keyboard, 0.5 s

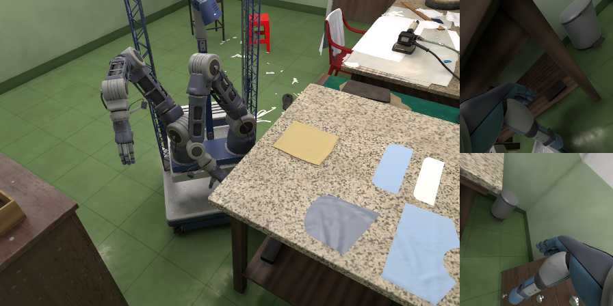R -366 758 842, 0 100 0, 20 0 -98, 81, tips 13 -10 103, 18 89 104, 3 90 105, -11 90 102. L -67 1051 914, 0 100 -1, -93 0 37, 81, tips 12 8 104, 17 -86 105, 3 -87 106, -11 -87 102. Camera 1602, -2 68 74, 100 3 0

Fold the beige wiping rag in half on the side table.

L> d15 r110 w29 e2
